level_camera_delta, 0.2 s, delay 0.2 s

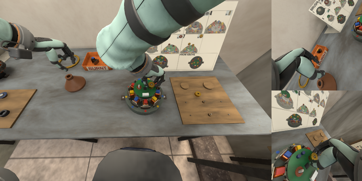R 57 284 213, 0 100 0, 97 0 25, 19, tips 12 22 104, 21 55 105, 5 54 105. L -252 229 266, 0 100 0, -32 0 -95, 16, tips 13 -19 104, 13 -59 105, 6 -36 62. Base. Head 3 41. Camera 1231, -1 84 54, 100 1 0

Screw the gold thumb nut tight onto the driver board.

R501499500500442500506t500496500i500504500m500504500 L500500500500500500501t500500500i500500500m500499500 B500500500 E500500
